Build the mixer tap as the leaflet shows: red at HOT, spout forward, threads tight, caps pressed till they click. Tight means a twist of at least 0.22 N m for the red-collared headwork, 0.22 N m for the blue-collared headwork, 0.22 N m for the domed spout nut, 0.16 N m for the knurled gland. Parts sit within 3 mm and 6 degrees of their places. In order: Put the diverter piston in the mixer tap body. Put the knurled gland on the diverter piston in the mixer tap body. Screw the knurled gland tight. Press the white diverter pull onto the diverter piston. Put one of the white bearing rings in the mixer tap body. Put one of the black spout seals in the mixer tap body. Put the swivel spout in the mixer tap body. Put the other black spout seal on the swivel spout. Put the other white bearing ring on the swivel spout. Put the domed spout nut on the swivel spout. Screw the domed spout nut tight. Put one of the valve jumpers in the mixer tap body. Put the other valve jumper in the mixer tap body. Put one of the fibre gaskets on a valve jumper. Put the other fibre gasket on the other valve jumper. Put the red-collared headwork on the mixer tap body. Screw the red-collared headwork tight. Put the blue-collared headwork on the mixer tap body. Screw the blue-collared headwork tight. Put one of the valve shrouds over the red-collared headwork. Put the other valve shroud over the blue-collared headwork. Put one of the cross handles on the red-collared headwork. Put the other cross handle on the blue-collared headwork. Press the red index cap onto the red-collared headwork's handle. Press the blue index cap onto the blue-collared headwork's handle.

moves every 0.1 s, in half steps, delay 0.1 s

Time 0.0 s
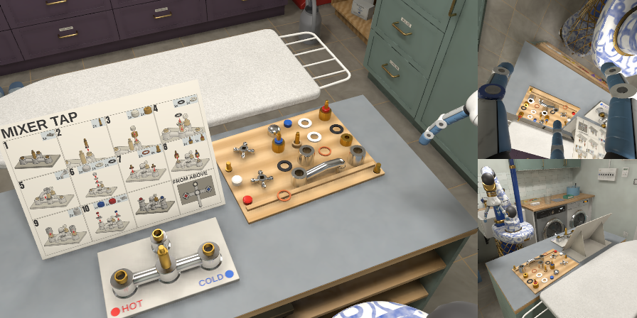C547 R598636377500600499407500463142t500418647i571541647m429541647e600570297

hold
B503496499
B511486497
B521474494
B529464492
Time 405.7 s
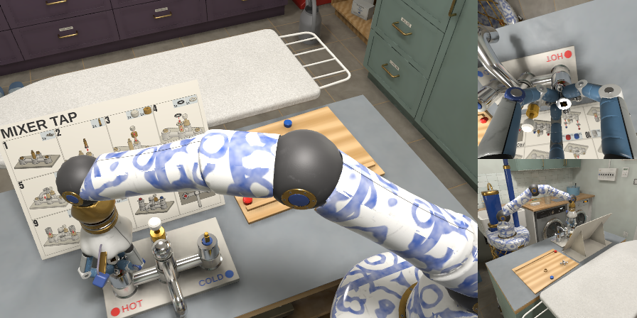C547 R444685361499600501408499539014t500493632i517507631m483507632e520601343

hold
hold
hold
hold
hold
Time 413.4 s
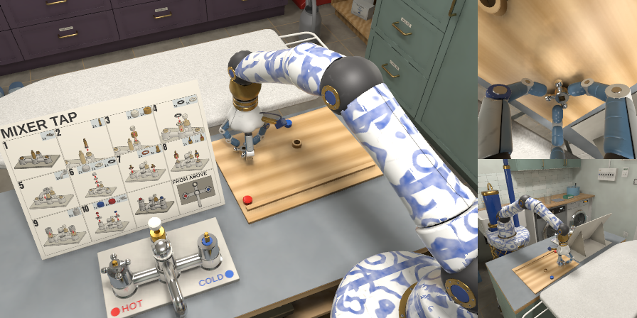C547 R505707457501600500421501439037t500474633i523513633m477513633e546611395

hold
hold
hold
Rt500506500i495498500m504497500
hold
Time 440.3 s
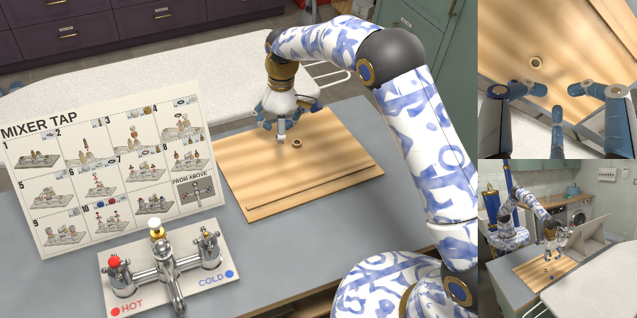C547 R526693458501600499413500450036t500475632i522513632m477513632e556596390

R534526594503522500500
R527526584503520500500
R519526563503516500500
R508524539503510500500
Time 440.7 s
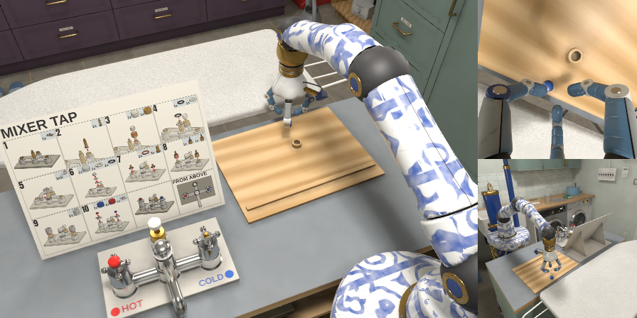C547 R533698477501600499407500464036t500475632i522513632m477513632e558612402

R503514518
hold
R498500501500500500500
hold
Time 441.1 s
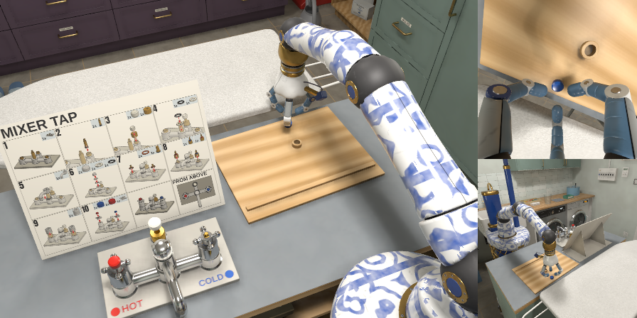C547 R534701480501600500406501467036t500475632i522513632m477513632e559618406

hold
hold
hold
R500512500
R502524499
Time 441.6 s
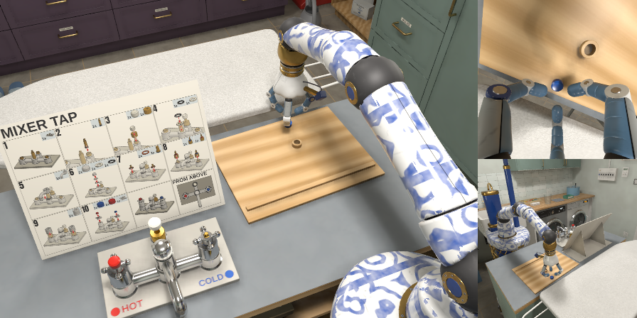C547 R534701481501600500406501467036t500475632i522513632m477513632e559619406

R500530500
R500530500
R500526500
R502520499
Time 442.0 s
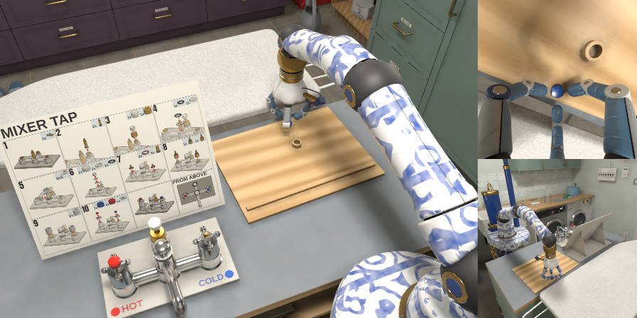C547 R534707481501600500406501467036t500475632i522513632m477513632e558621407

R500510500
hold
hold
hold
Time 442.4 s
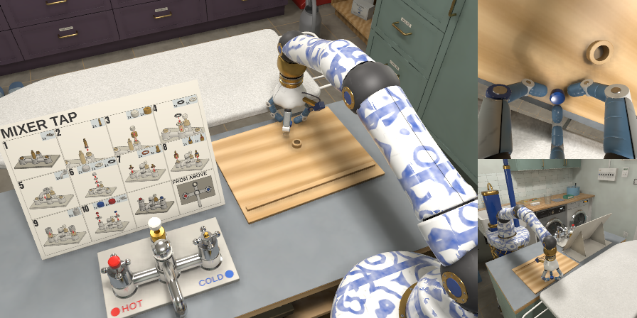C547 R534710481501600500406501467036t500475632i522513632m477513632e558623407

Rt500506500i496498500m504498500
hold
Rm504498500
Rt500503500i496498500m504498500
Ri496498500m504498500
